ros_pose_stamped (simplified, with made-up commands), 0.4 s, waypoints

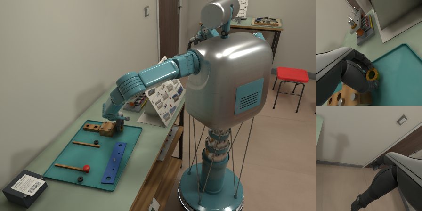R 515 -181 242, 0 0 -100, 100 0 0, 96, tips 15 -12 123, 21 106 124, 4 106 125. L 251 523 37, 0 0 -100, -86 51 0, 30, tips 15 -24 124, 24 -69 125, 7 -69 125. Base. Camera -771 836 898, 72 -40 -57, -50 -86 -3
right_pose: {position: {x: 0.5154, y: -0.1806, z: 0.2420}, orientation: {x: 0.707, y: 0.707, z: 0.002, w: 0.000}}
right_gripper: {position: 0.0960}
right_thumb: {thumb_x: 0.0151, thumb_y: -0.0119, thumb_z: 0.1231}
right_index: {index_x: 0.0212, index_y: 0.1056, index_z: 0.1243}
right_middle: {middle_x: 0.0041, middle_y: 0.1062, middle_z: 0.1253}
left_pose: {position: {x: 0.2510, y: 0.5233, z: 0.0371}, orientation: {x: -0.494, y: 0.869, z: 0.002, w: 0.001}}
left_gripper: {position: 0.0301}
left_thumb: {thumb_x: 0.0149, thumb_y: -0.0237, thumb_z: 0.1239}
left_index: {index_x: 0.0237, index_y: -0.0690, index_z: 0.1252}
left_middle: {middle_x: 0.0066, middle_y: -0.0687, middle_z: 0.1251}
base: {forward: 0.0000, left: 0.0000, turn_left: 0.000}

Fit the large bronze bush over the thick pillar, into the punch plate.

right_pose: {position: {x: 0.5153, y: -0.1808, z: 0.2420}, orientation: {x: 0.707, y: 0.707, z: 0.002, w: 0.000}}
left_pose: {position: {x: 0.2501, y: 0.5232, z: 0.0658}, orientation: {x: -0.495, y: 0.869, z: 0.002, w: 0.001}}
left_gripper: {position: 0.0151}
left_thumb: {thumb_x: 0.0159, thumb_y: -0.0383, thumb_z: 0.1209}
left_index: {index_x: 0.0227, index_y: -0.0619, index_z: 0.1243}
left_middle: {middle_x: 0.0066, middle_y: -0.0621, middle_z: 0.1231}
